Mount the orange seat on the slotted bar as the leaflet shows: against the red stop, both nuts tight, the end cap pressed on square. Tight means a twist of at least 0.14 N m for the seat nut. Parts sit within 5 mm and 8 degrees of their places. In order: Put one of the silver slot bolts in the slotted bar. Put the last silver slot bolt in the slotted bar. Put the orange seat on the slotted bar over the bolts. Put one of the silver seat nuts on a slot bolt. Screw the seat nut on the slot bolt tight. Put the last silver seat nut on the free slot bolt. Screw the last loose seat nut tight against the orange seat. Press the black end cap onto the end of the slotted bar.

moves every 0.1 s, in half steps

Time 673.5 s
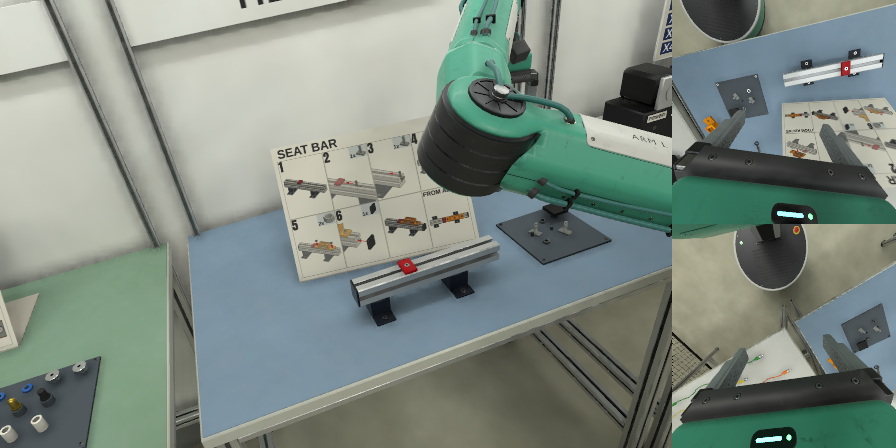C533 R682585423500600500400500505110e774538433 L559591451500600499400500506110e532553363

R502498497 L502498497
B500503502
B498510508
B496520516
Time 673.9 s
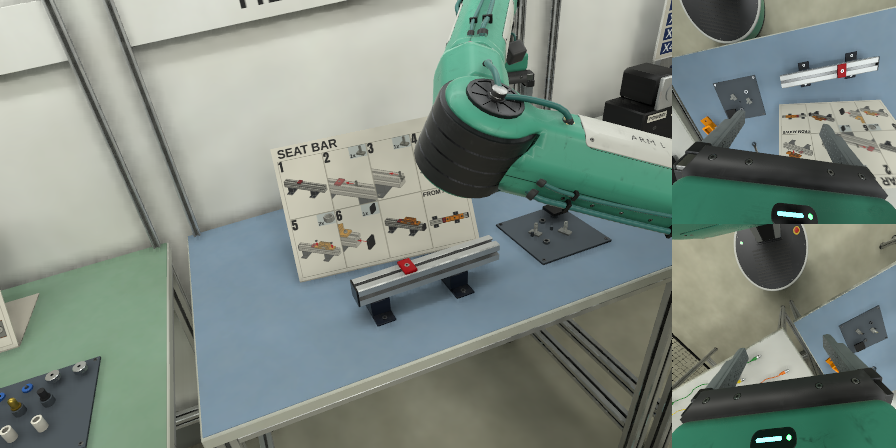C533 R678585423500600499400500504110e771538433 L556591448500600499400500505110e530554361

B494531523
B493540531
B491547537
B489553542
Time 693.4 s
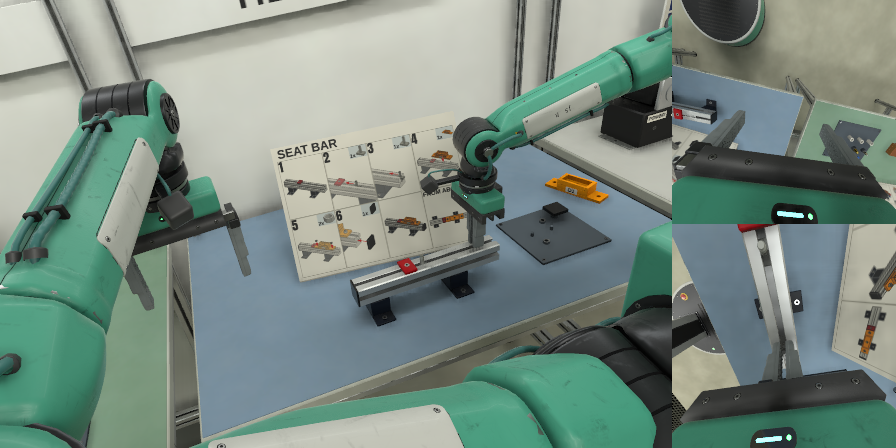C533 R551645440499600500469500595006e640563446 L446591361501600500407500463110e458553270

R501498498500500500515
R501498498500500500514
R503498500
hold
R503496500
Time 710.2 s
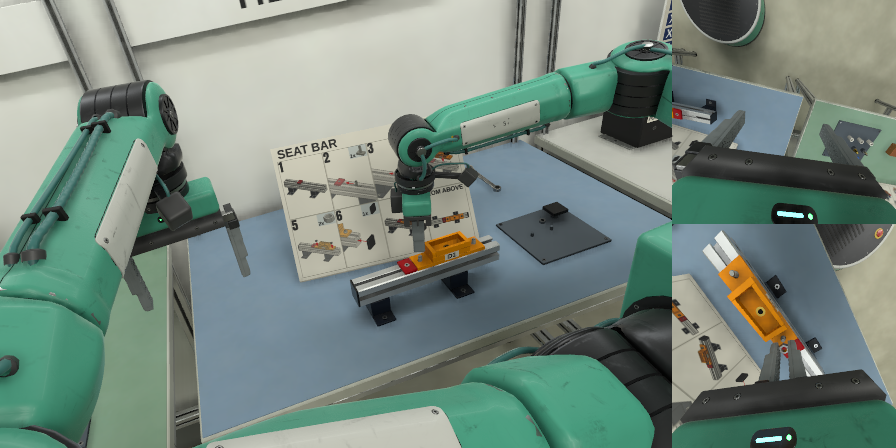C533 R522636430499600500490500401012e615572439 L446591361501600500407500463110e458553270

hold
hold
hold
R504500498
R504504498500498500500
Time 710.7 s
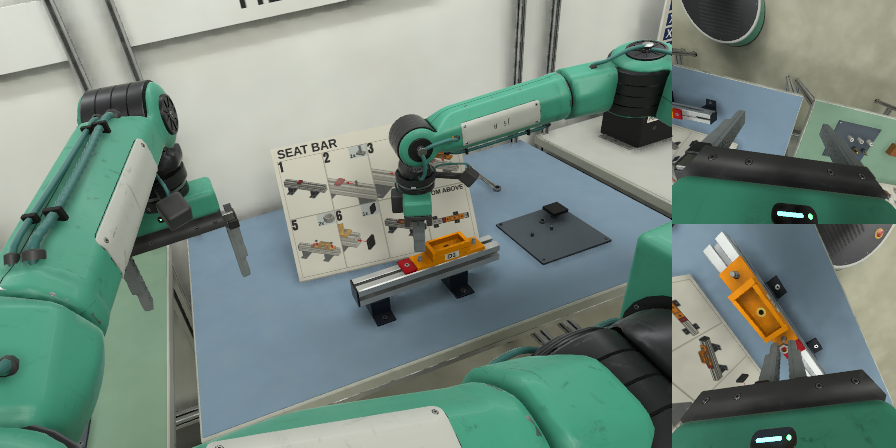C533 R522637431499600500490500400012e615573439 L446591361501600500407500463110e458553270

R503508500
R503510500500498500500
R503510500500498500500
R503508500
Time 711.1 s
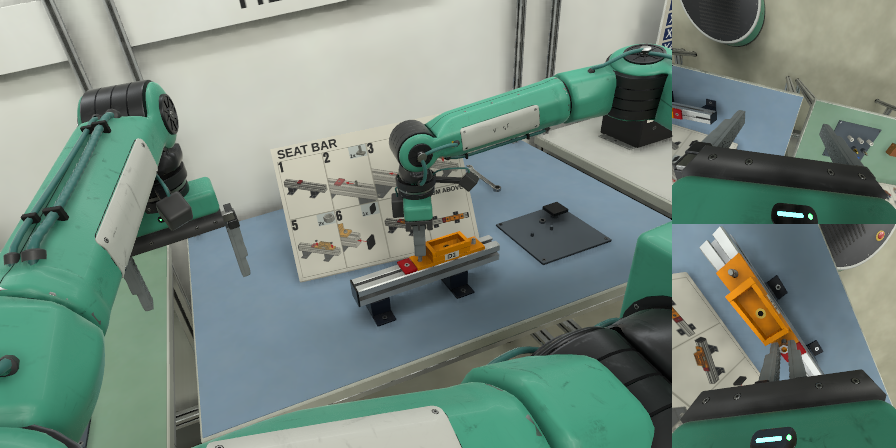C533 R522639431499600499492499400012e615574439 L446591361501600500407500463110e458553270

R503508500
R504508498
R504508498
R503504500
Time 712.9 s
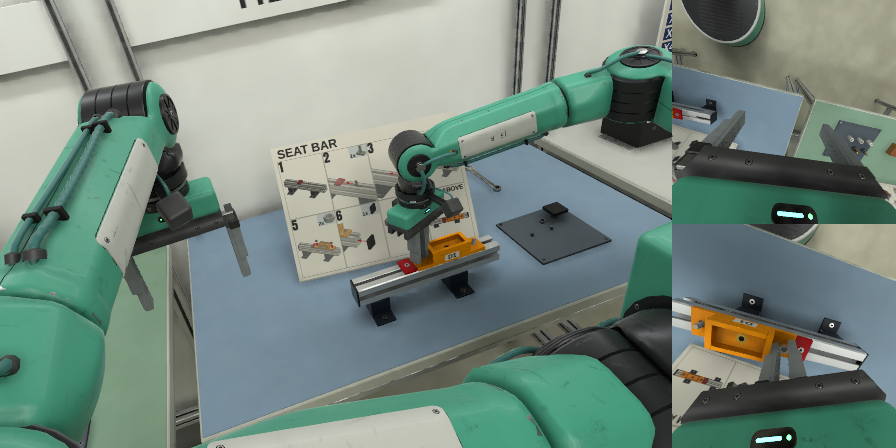C533 R521643430500600499422499437012e613573438 L446591361501600500407500463110e458554270

R501498498500616503500
R501498498499614502500
R501498498499614502500
R501498498500616500500e490482490
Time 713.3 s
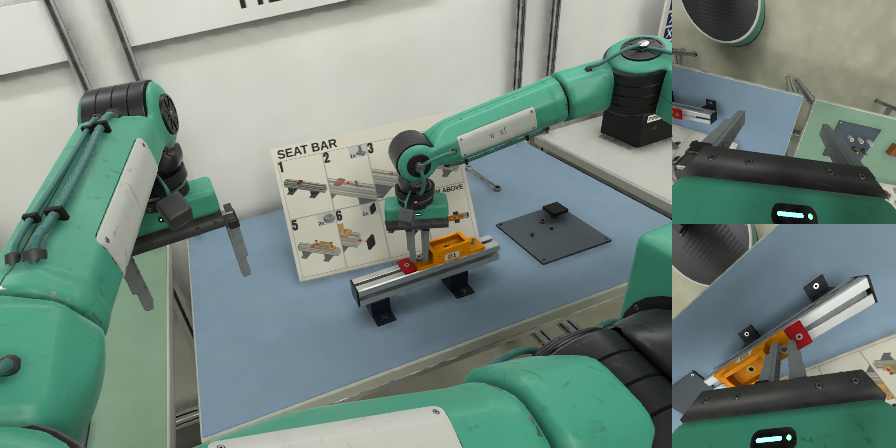C533 R521643430499600500402500521012e613570437 L446591361501600500407500463110e458554270

R501498498499616502500
R501498498499616502500
R500498500499614502500e490478487
R500498500499614502500
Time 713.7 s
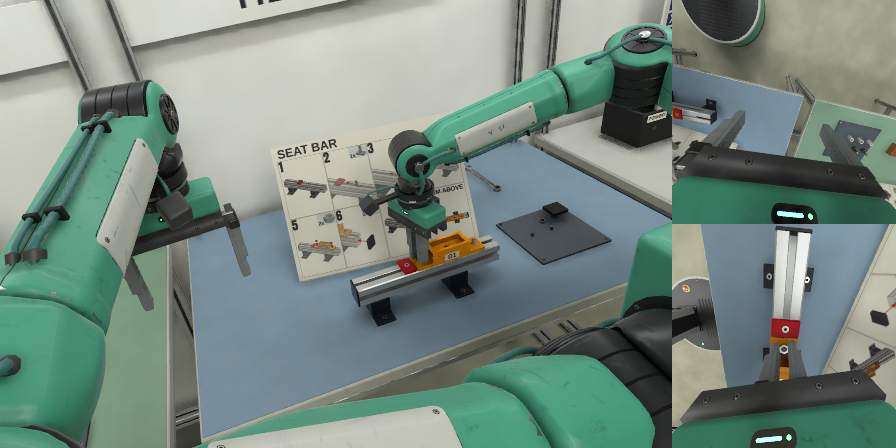C533 R521644430500600499445500584012e612565435 L446591361501600500407500463110e458554270

R501498498502614501500
R501498498502616501500
R502496501499616502500
R502496501499614502500e487474483
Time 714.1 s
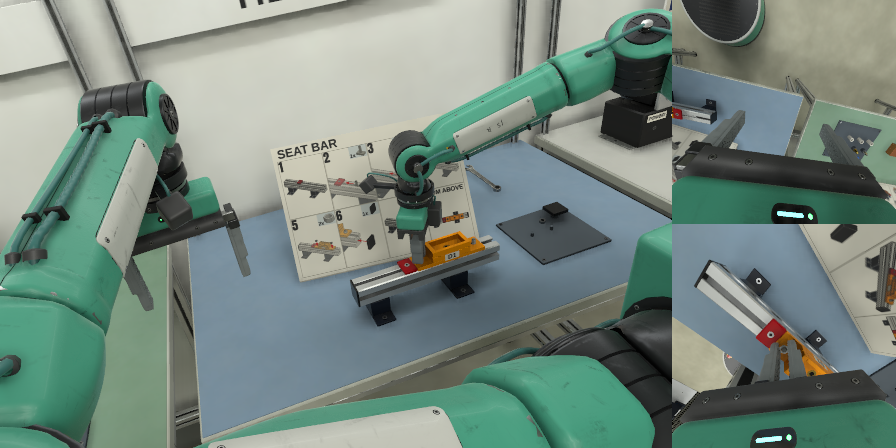C533 R521644430500600499541501591012e610560433 L446591361501600500407500463110e458554270

R503496500502614501500
R501496498502616501500
R501496498499616502500
R503496500499616502500
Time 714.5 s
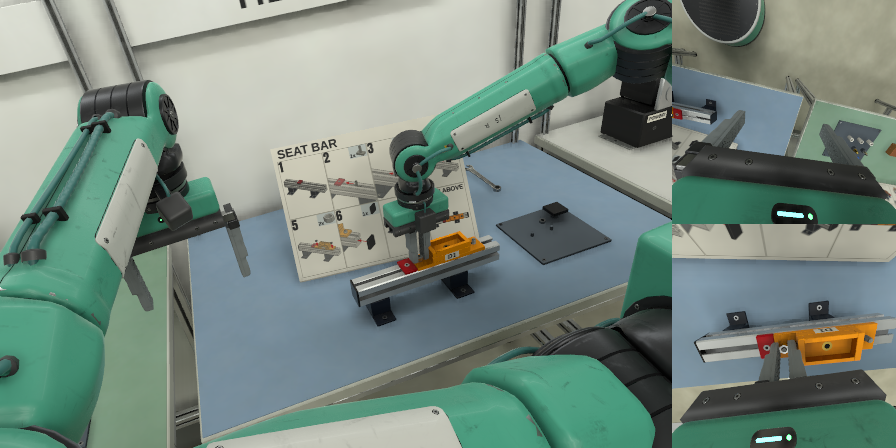C533 R521644430500600499597500526012e608553428 L446591361501600500407500463110e458553270

R503496500500614503500e490492490
R501496498502614501500e497506500
R503498500499608502500
R503498500499568502500
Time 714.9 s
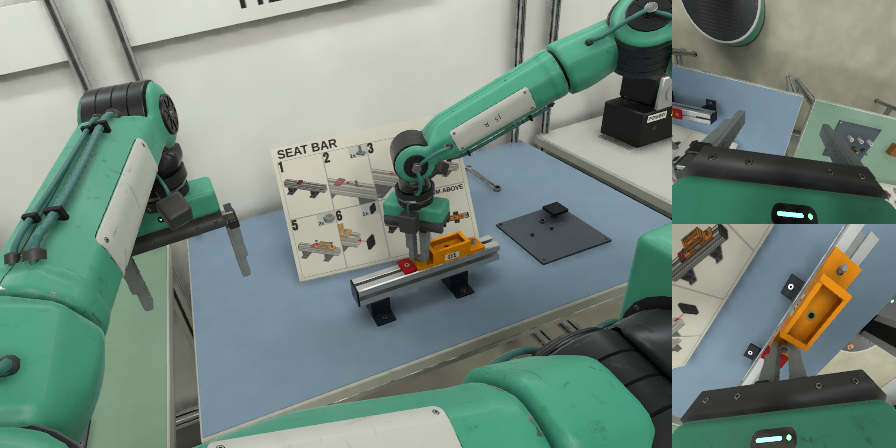C533 R521644430500600500583500444012e607551427 L446591361501600500407500463110e458553270

R501498498500522500500
hold
hold
R501498498500500503514
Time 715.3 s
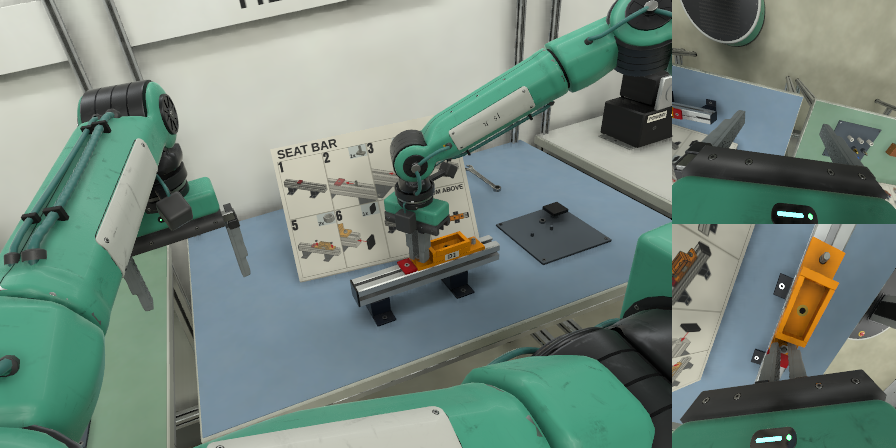C533 R521644430500600500577500436012e607550426 L446591361501600500407500463110e458553270

R501498498500500503504
R501496498500494500500
R501488498500464500500
R500480497500430500500
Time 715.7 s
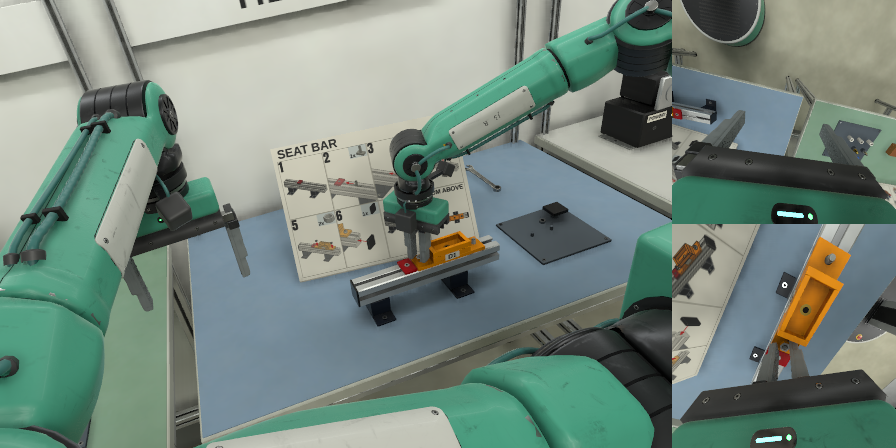C533 R521643430499600500584500445016e607551427 L446591361501600500407501463110e458553270

R497484498501406498500
R495494496501392498500
R498500496500386500500
R501500498500384500500
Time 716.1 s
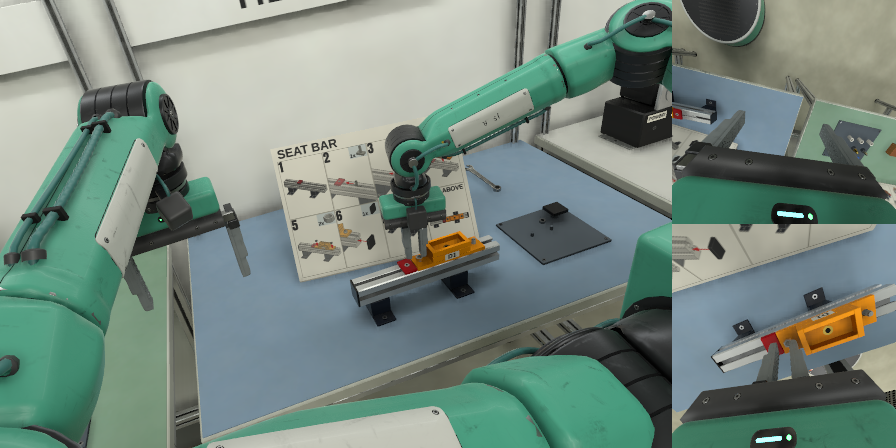C533 R520641430500600499598500521016e609557431 L446591361501600500407500463110e458553270

R504498498502384501500
R504498498502384501500
R502500497500382500500
R501500498500384500500
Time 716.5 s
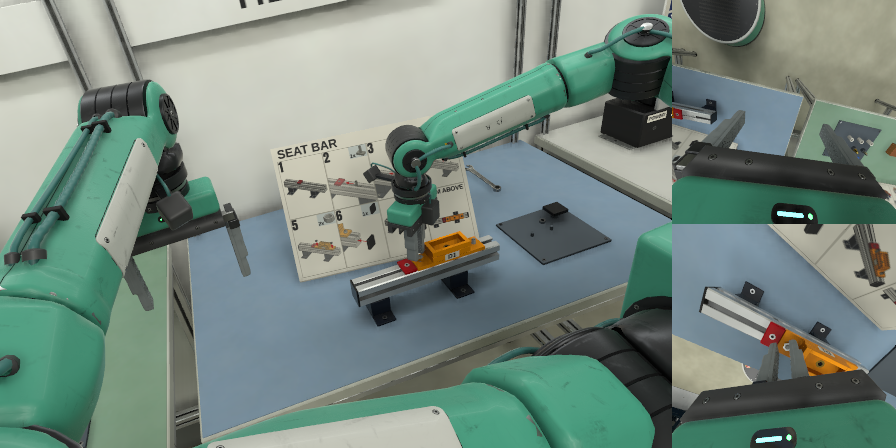C533 R520641430499600499544501590016e611563434 L446591361501600500407500463110e458553270

R503498500502384501500
R504498498501384498500
R504498498501386498500e496516502
R501500498500384500500
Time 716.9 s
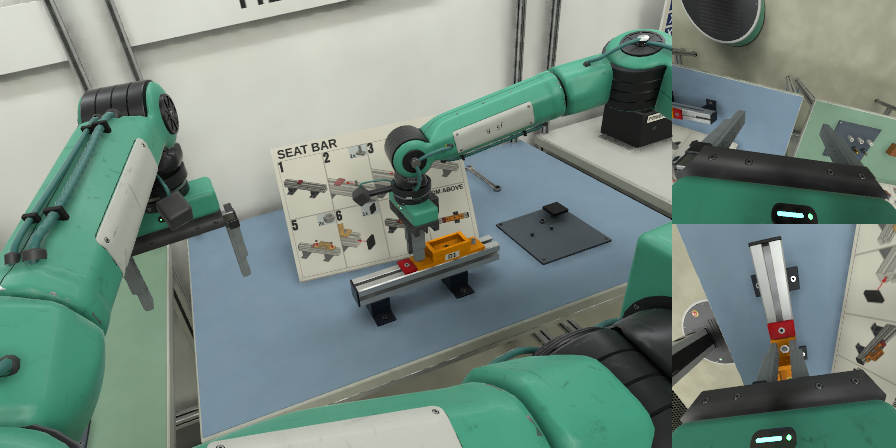C533 R520641430500600500458500591016e612568436 L446591361501600500407500463110e458554270

R501498498500384500500
R503498500500384500500
R504498498500384500500
R503498500502382501500
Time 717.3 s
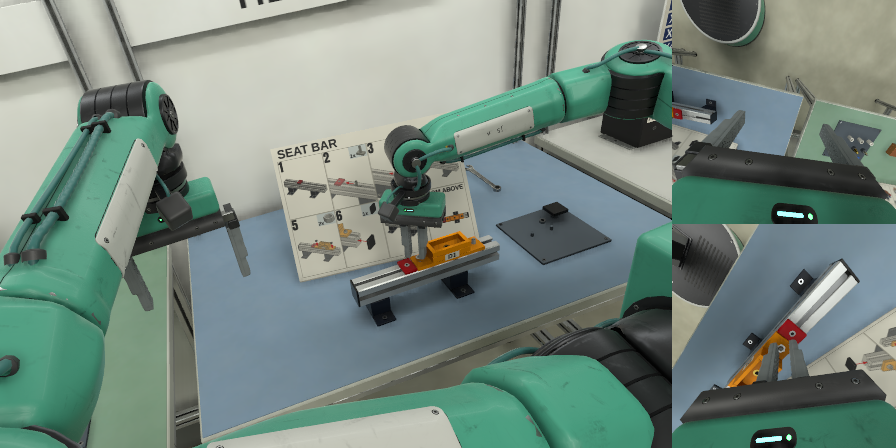C533 R520641430499600499403500524016e612572438 L446591361501600500407500463110e458554270

R504498498502384501500
R504498498501386498500
R501498498501384498500
R501500498501382498504e494510498
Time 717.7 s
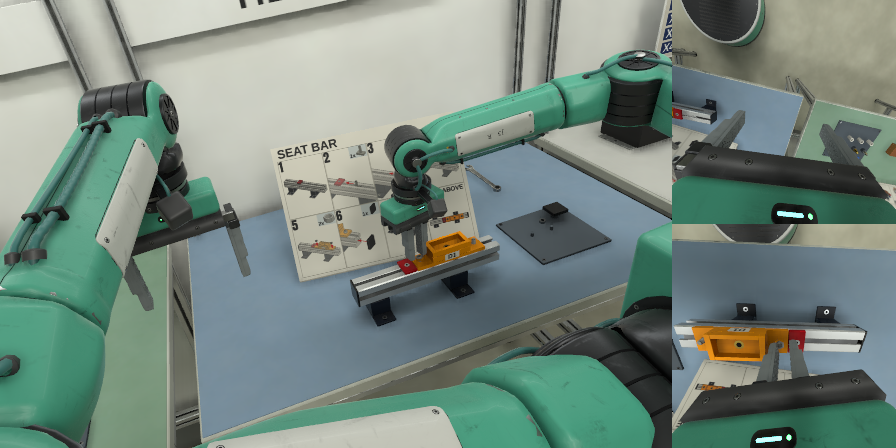C533 R520641430499600500420499439016e613576438 L446591361501600500407500463110e458553270

R503498500500382500500
R503496500500392500500
R504498498502436501500
R504500498502478501500
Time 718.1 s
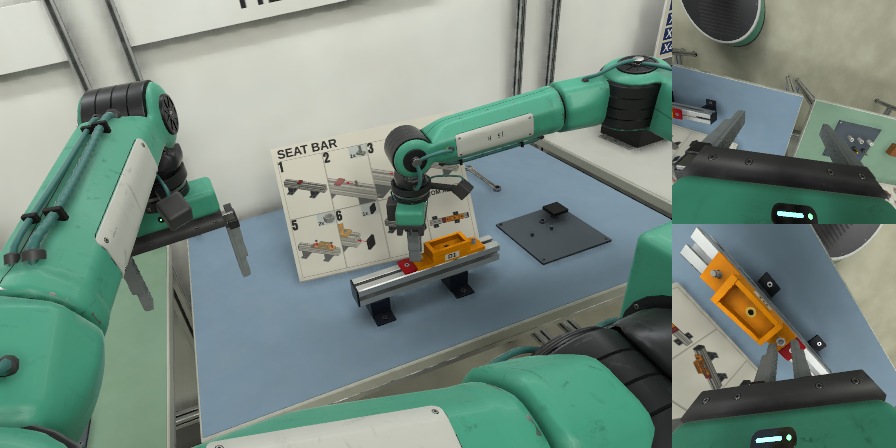C533 R520641430499600500481499402020e613578439 L446591361501600500407500463110e458553270

R501498498500496500500
R501498498
hold
hold
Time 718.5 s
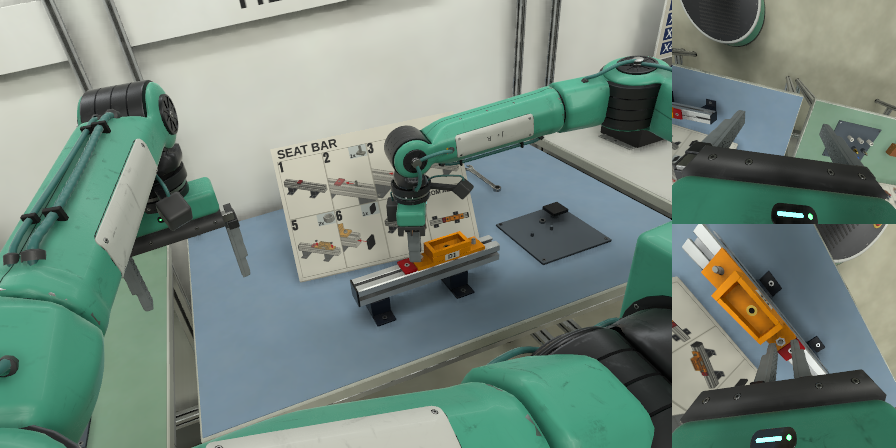C533 R520641430499600500483499401020e613578439 L446591361501600500407500463110e458553270

hold
R510502500
R516508502
R513512502
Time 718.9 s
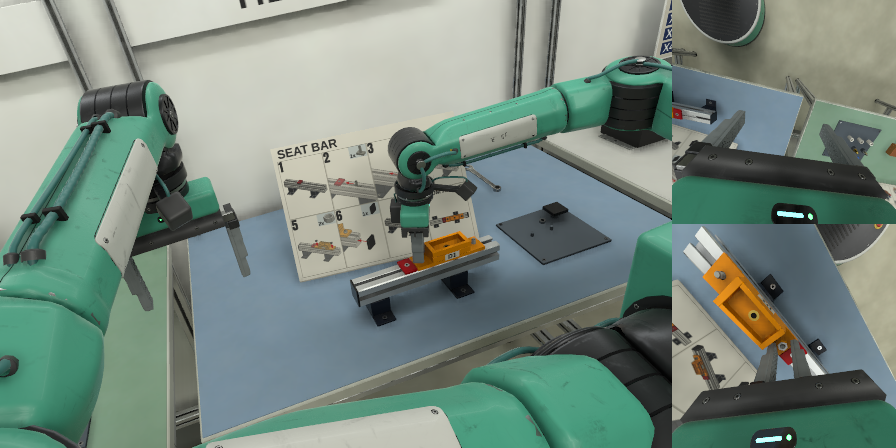C533 R521642430499600500483499401020e614578440 L446591361501600500407500463110e458553270

R506512502
R503508500
R501500498500500500480
hold
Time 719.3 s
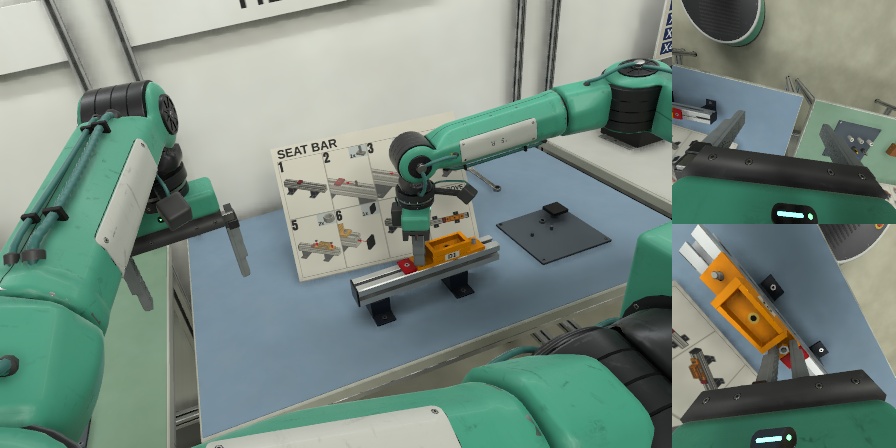C533 R522644430499600499483499401017e614580440 L446591361501600500407500463110e458553270

hold
hold
R503498500500508500500
R501498498500548500500
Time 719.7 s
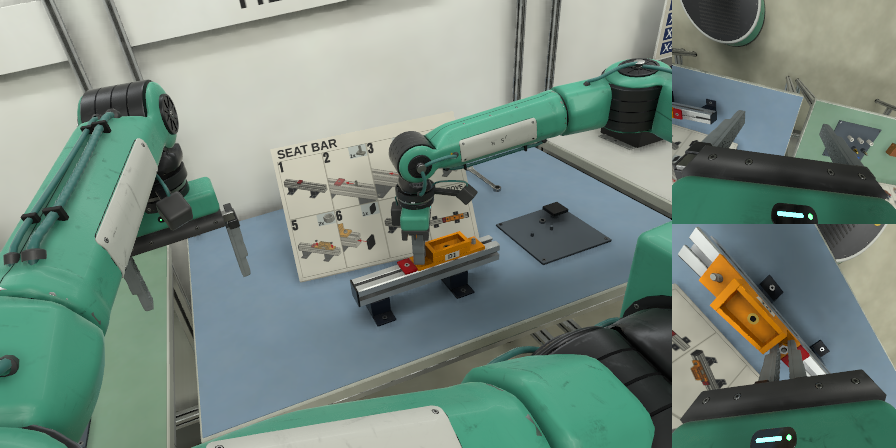C533 R522644431500600499475499403012e614580440 L446591361501600500407500463110e458553270

R501498498500592500500
R501498498500610500500
R501498498499612502500e494488495
R501498498500612503500
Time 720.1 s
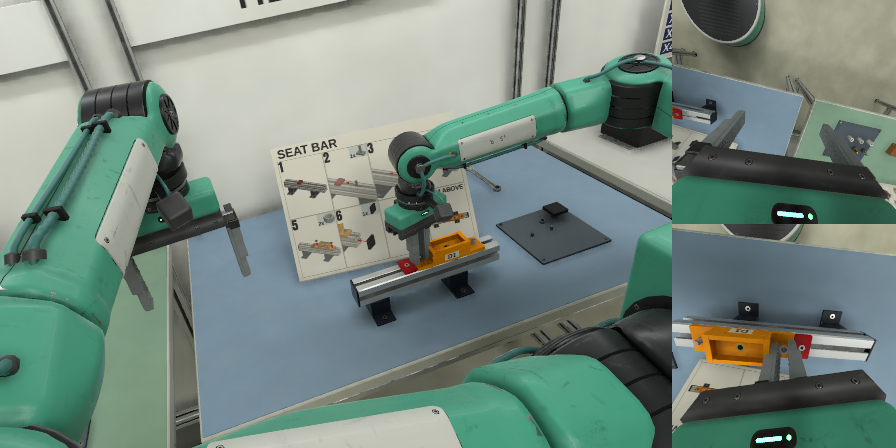C533 R521644430500600499412499453012e614577439 L446591361501600500407500463110e458553270

R501496498502612501500
R501496498499614502500
R501498498499614502500
R503498500499612502500e495482494
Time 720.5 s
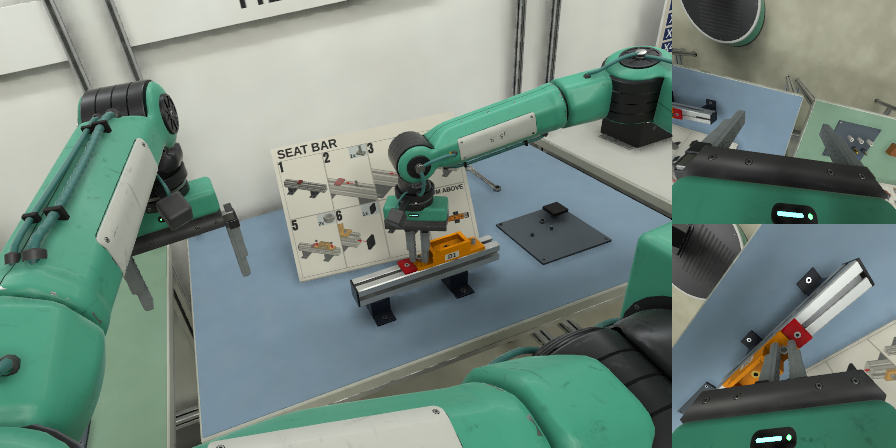C533 R521644430500600499407500537012e613575439 L446591361501600500407500463110e458553270

R501498498499614502500
R501496498500614500500
R503496500500614500500
R503496500500614503500
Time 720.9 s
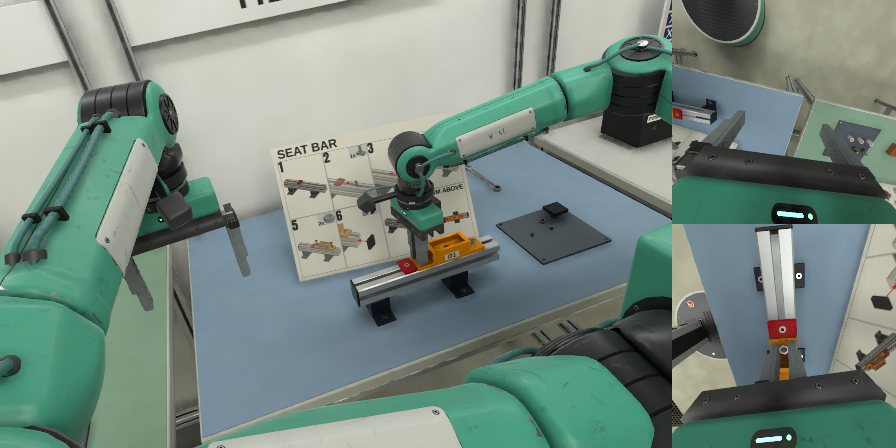C533 R521644430500600499459501591012e613570437 L446591361501600500407500463110e458554270

R501498498500612503500
R501498498500614500500e491478488
R501496498500614500500
R501496498500612500500
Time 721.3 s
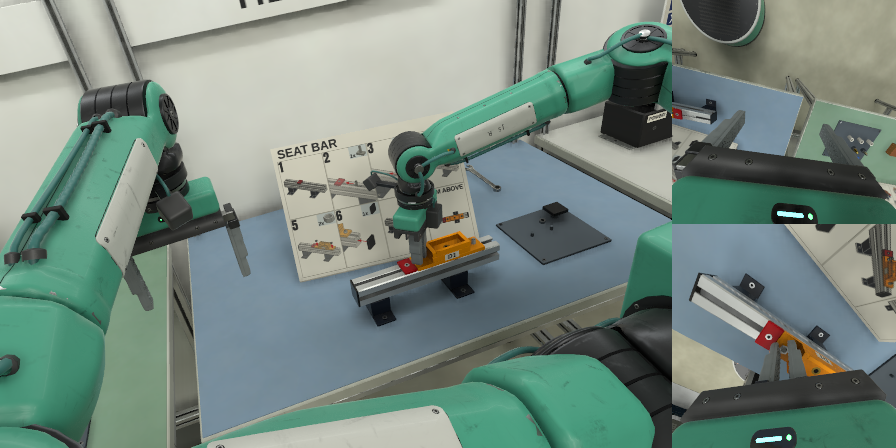C533 R521644430500600500553500585012e612565435 L446591361501600500407500463110e458553270

R503496500500612503500
R503496500500614503500
R501496498499612502500e487476483
R501496498500612500500
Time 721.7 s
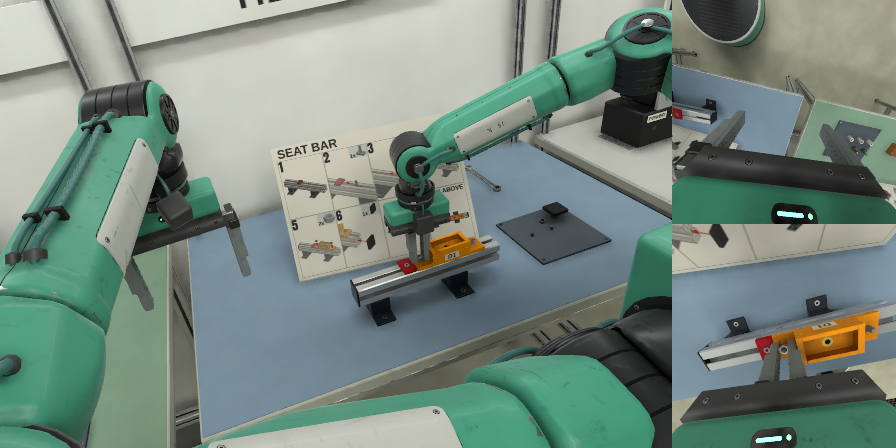C533 R521644430500600499599501514012e611560433 L446591361501600500407500463110e458554270

R501496498500612500500
R501496498499612502500
R501496498500604503500
R501496498502566501500
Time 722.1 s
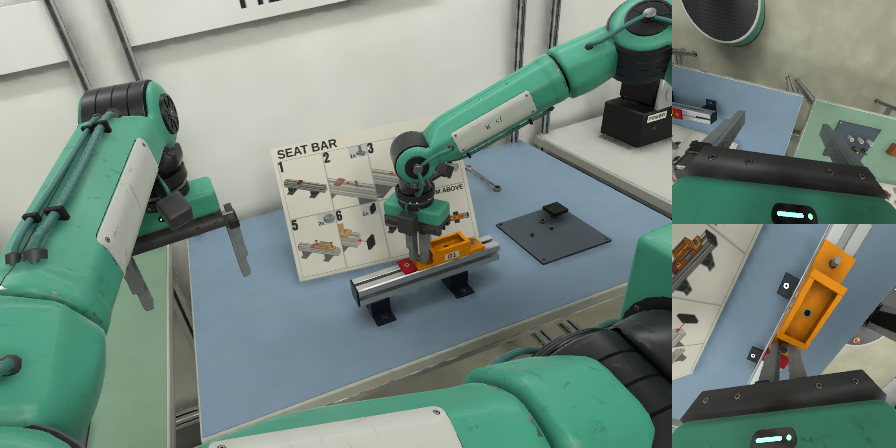C533 R521644430499600500583500444012e608554429 L446591361501600500407500463110e458554270

R501496498500522500500
hold
hold
R501496498500498503514
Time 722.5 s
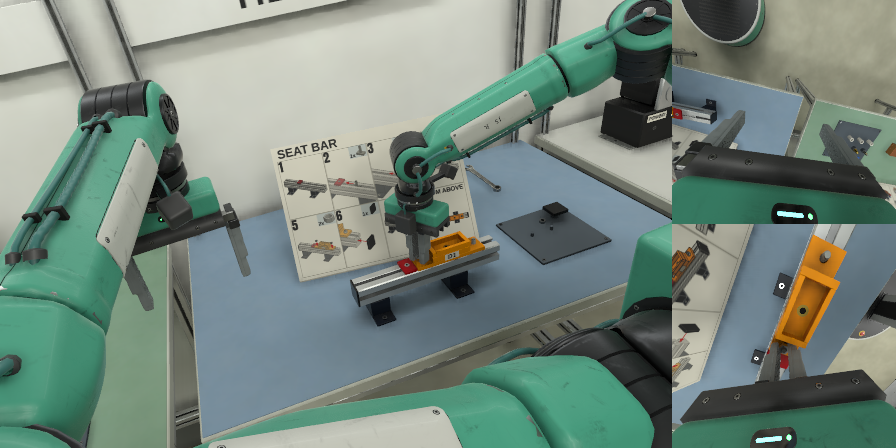C533 R521644430500600500576500436012e608554428 L446591361501600500407500463110e458554270

R501496498502498501504
R501490498500480500500
R501482498500448500500
R498480499500418500500
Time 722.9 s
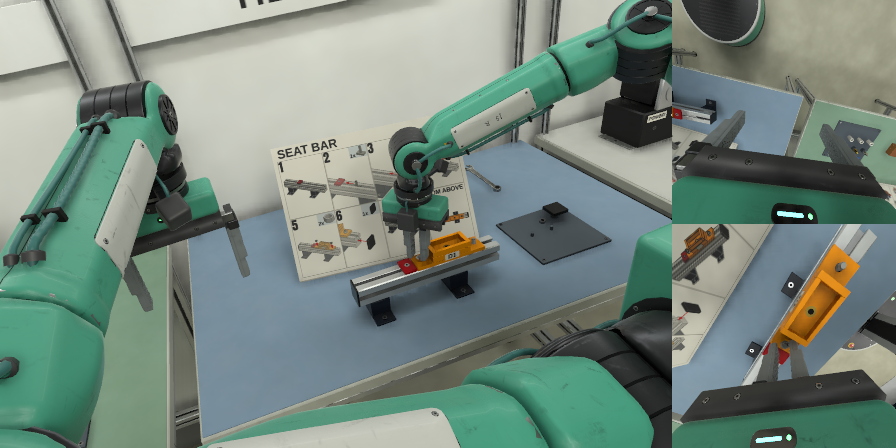C533 R521642430499600500591501459016e609554429 L446591361501600500407501463110e458554270

R497488498500396500500
R497496498501388498500
R500500497503384500500
R502500497502384501500e502524511
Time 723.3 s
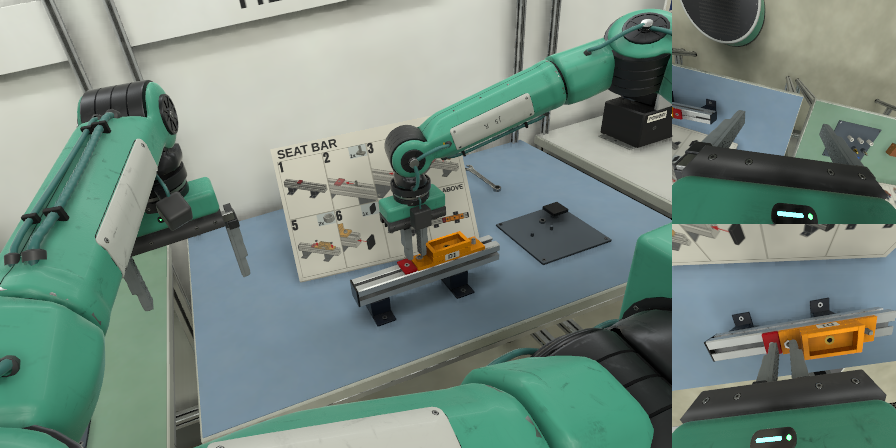C533 R520641430499600500590501543016e610560432 L446591361501600500407500463110e458554270

R504498498500384500500
R504498498500384500500
R503500500500382500500
R503498500502384501500
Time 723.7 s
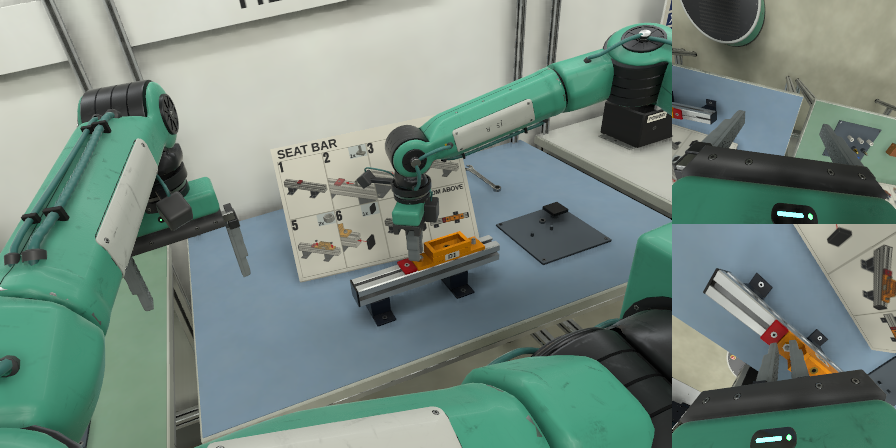C533 R520641430499600499523501597016e611566435 L446591361501600500407500463110e458554270

R504498498503386500500
R502498497501384498500
R501498498500382500500
R503498500500384500500e498516503
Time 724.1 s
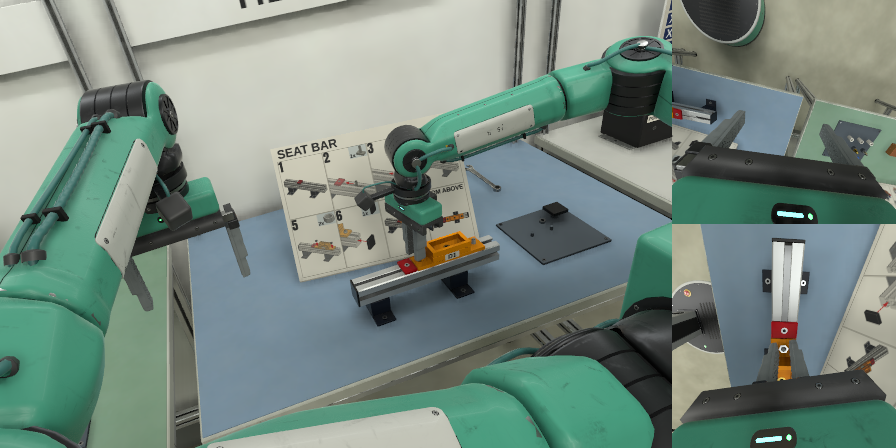C533 R520641430499600499439500579016e612571437 L446591361501600500407500463110e458554270

R504500498501384498500
R503498500502384501500
R501498498500384500500
R503498500501382498500
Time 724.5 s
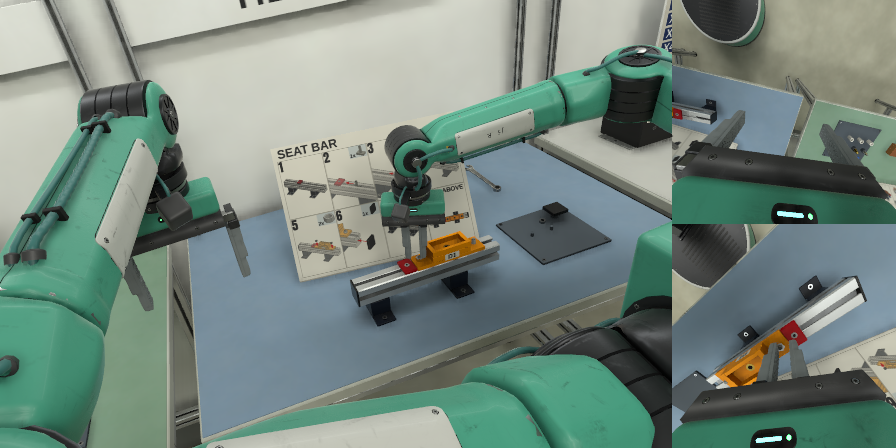C533 R520641430499600500400499501016e613574438 L446591361501600500407500463110e458553270

R504498498501384498500
R504498498500386500500
R502500497500386500500
R501498498500384500504
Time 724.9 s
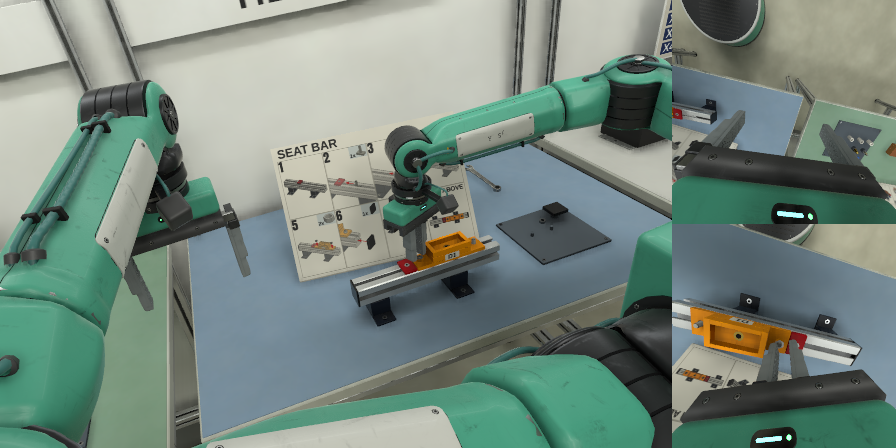C533 R520641430499600499436499423016e613577439 L446591361501600500407500463110e458553270

R503498500501382498500
R504498498503410500500
R501498498502456501500
hold
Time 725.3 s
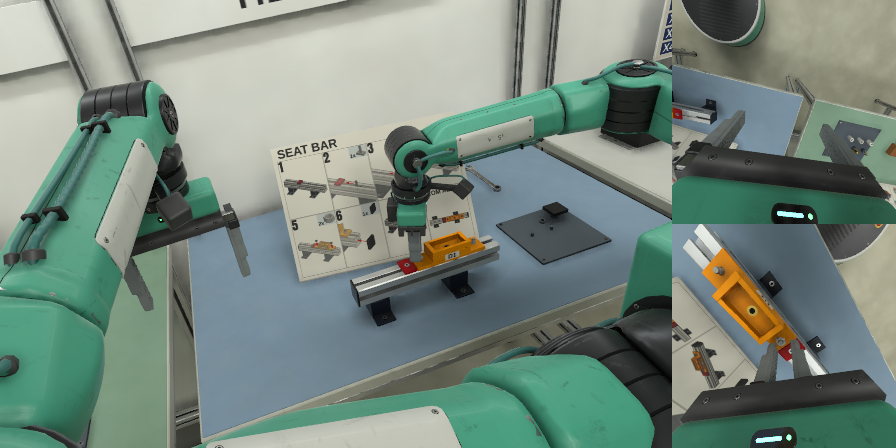C533 R520641430499600500484500401020e613579439 L446591361501600500407500463110e458553270

hold
R504498498
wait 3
R509502502e500498500
R513508502e508500503
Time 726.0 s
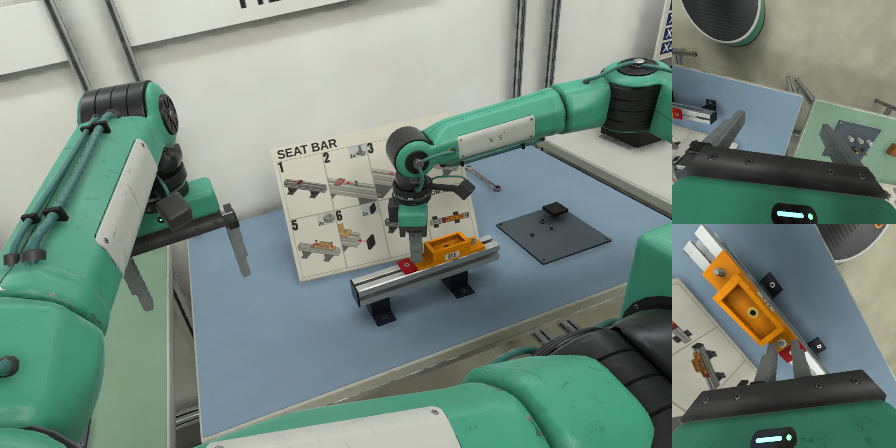C533 R521642430499600500483500401020e613579439 L446591361501600500407500463110e458554270

R510512503
R507512500
R503506500
R503500500500500500480
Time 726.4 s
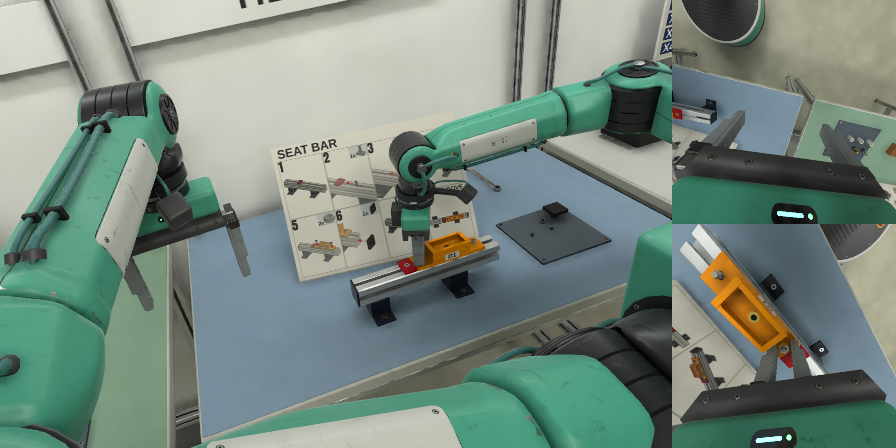C533 R521644431499600500483500401020e614580440 L446591361501600500407500463110e458553270

hold
hold
hold
R501498498500508500500
